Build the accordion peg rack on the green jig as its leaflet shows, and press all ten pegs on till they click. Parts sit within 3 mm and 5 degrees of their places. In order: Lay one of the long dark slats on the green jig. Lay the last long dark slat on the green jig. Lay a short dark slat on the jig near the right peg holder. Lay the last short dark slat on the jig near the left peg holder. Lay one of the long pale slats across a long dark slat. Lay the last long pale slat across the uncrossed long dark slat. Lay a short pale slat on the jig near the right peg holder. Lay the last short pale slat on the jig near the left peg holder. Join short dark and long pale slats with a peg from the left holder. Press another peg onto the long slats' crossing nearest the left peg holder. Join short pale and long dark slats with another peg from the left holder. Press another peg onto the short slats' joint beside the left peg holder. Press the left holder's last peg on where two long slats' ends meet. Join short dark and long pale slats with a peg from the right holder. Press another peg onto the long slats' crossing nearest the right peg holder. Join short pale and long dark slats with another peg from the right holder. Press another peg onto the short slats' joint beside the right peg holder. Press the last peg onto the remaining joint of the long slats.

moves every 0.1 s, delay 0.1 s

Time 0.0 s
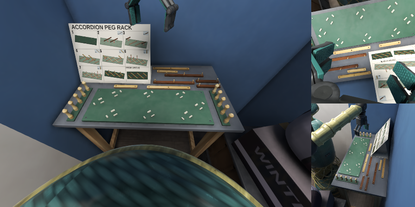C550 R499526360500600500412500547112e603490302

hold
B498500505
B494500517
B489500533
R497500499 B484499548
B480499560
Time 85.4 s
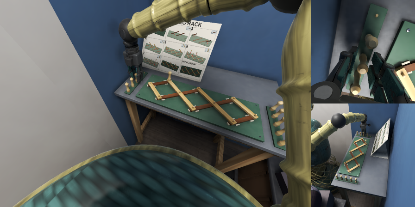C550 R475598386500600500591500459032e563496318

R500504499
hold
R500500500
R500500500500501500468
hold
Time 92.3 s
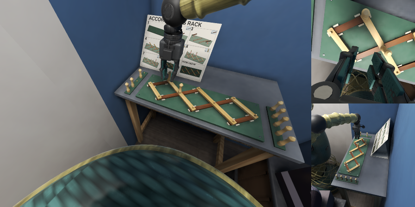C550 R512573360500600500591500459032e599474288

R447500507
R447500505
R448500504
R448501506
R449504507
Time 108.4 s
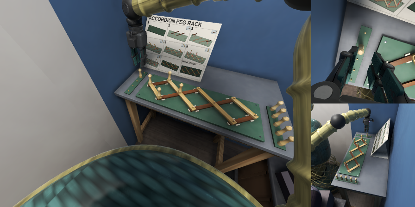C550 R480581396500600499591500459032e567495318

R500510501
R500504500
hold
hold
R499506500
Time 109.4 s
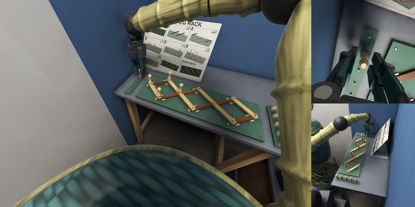C550 R479595396500600500591500459032e566501321

R501516500
R500510499
R500505499
hold
hold
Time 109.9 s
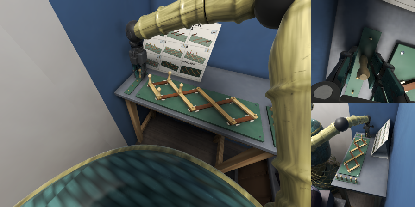C550 R479600396500600500591500459032e565502322

R500499500500500500468
hold
hold
hold
hold
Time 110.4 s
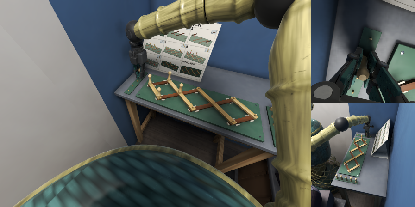C550 R479600396500600500591500459014e565502322

hold
R500489499
R502478499
R512470501
R524469503
R539475505
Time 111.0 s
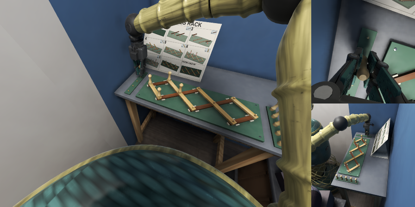C550 R483590397500600500591500459014e570497319

R549484504
R553493503
R553498501
R553500497
R553499493
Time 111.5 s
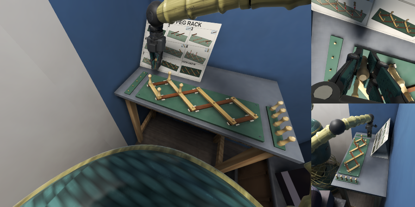C550 R512585398499600500591501459013e591495312

R552499488e537493479
R551499484
R549500478
R546502473
R542502468
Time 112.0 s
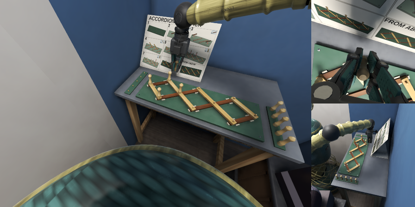C550 R539585388499600500591501459013e612492299

R538502465
R536501463
R534501464
R528504469
R520507475
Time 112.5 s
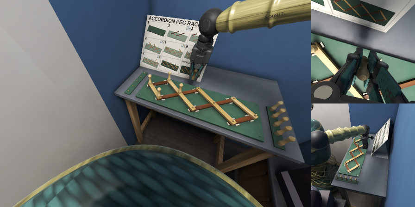C550 R556586371499600501591501459013e629489281

R511510484
R505510492
R501506497
R500502499
hold
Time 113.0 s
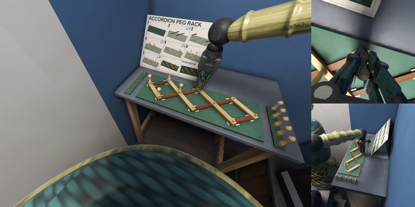C550 R561590365500600500591500459013e633490278

hold
hold
R500501500
R500502500
R500504500
R500506500
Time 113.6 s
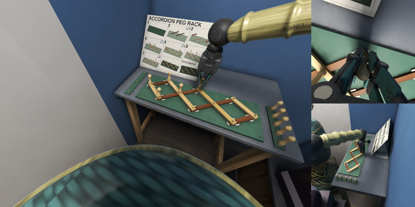C550 R561591365500600500591500459013e633490278

R500506500
R500506500
R500506500
R500507499
R500508499
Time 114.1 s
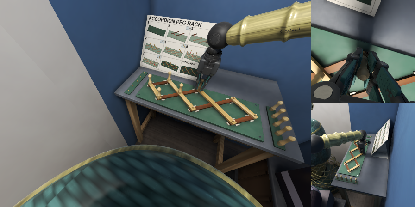C550 R561594365500600500591500459013e633491279

R500510499
R500510499
R500506499
R499502499
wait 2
R500500500
hold
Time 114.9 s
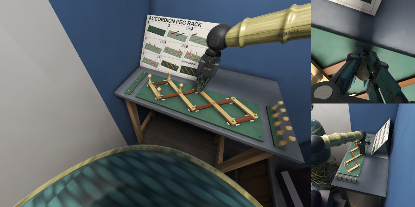C550 R561595365500600500591500459013e633491279

hold
hold
R500500500500500500518
hold
hold
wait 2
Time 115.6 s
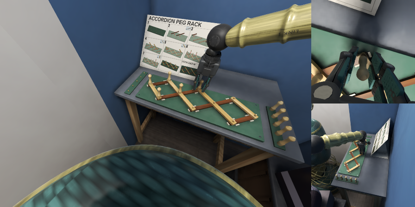C550 R561595365500600500591500459032e633491279

R500494500
R500485500
R499474500
R498466500
R500465499
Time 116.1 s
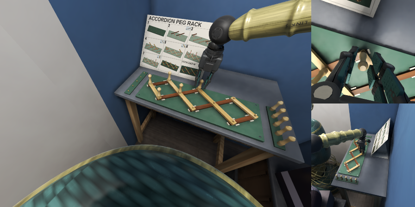C550 R561585365500600500591500459032e633488276

R503470497
R511478489
R521486478
R531492470
R537496466
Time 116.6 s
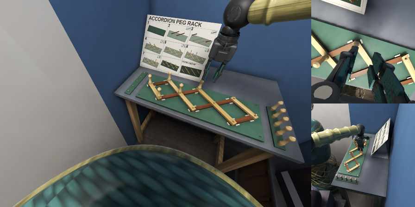C550 R570574356500600500591501459032e639485263

R538499463
R537501462
R536501462
R536502464
R537501465
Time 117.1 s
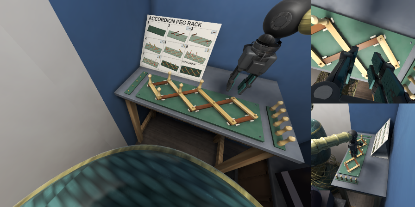C550 R590574337499600501591501459032e654490238

R538500466e523519454
R538497466e522521453
R539496466e520522452
R540497466e518524452
R540502465e516528453
